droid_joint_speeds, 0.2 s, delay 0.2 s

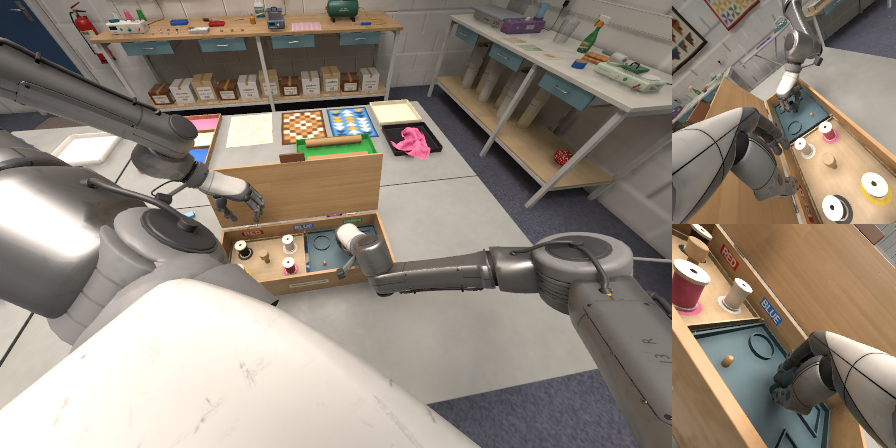R joints 75 7 -112 96 6 -48 86, 451 248 76, 20 8 -98, 42 89 16, 7, tips 16 38 134, 25 62 135, 7 61 135, -11 47 60. L joints 35 128 -77 134 157 -19 -84, 287 485 232, 0 0 -100, -71 71 0, 42, tips 14 -21 134, 25 -80 135, 7 -80 135, -11 -81 131. Torso joints 831. Base. Head 36 53. Camera 115 47 721, 49 35 -80, 58 -81 0

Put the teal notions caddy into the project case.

[0.00, 0.00, 0.00, 0.00, 0.00, 0.00, 0.00, 0.76, -0.005, -0.033, 0.000, 0.000, 0.042, -0.002, 0.000, 0.047, -0.002, 0.000, -0.005, 0.018, 0.00, 0.00, 0.00, 0.00, 0.00, 0.00, 0.00, 0.59, 0.000, 0.000, 0.000, 0.000, 0.000, 0.000, 0.000, 0.000, 0.000, 0.000, 0.000, 0.000, 0.000, 0.000, 0.000, 0.00, 0.00, 0.00]
